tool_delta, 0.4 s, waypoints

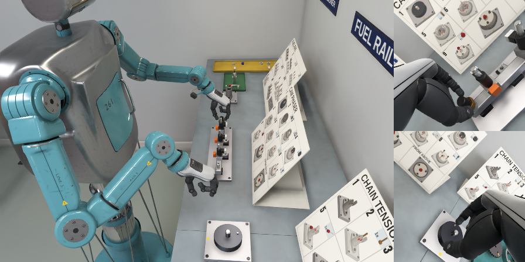R -20 682 627, 0 100 0, 100 0 -9, 22, tips 15 21 124, 15 73 125, 6 43 74. L 68 757 1145, -1 100 0, -98 -1 22, 12, tips 16 -28 124, 15 -66 125, 7 -43 70. Base. Camera 1704, -3 58 81, 100 6 0

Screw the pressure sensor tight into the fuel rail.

R500499500500500500499t500501500i500500500m500500500 L498498500501500396501t500500500i500501500m500500502 B500500500
